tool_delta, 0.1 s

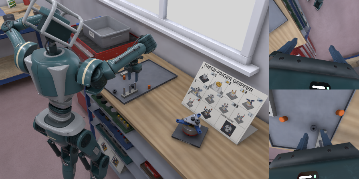R -19 942 1384, 0 100 -1, 89 0 -46, 42. L -493 735 1478, 0 100 0, -100 0 4, 110. Base. Camera 1023, -1 60 80, 100 1 0

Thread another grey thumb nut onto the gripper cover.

R500500519500500500500 L500500500 B500500500
